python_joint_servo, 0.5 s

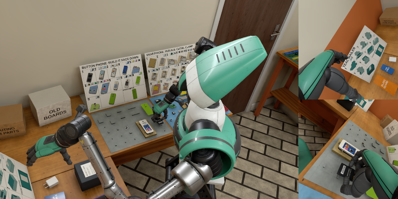R joints 43 104 -114 107 23 22 33, 153 -430 851, -4 8 -100, 84 55 1, 17, tips 17 24 107, 17 69 108, 6 45 63, -10 43 56, -22 42 51. L joints 63 42 -24 99 49 -105 25, 530 276 1293, 0 0 -100, -100 0 0, 96, tips 15 12 123, 21 -106 124, 4 -106 125, -13 -107 122, -28 -104 102. Torso joints 406. Base. Camera 237 854 2098, 0 -76 -64, -99 -9 11
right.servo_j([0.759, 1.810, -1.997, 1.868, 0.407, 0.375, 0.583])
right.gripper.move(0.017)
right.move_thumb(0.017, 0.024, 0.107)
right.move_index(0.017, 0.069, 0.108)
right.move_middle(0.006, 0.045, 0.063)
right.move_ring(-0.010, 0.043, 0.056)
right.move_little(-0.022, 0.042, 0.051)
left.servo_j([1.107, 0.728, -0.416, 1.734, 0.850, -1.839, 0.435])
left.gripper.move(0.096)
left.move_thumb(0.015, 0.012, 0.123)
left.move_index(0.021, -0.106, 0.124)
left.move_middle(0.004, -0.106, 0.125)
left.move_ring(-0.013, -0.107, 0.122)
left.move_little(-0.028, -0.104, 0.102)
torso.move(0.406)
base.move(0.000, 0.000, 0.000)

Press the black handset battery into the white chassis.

right.servo_j([0.669, 1.721, -1.777, 1.959, 0.302, 0.209, 0.799])
right.gripper.move(0.002)
right.move_thumb(0.017, 0.029, 0.105)
right.move_index(0.018, 0.062, 0.106)
left.servo_j([1.106, 0.729, -0.416, 1.736, 0.850, -1.840, 0.435])
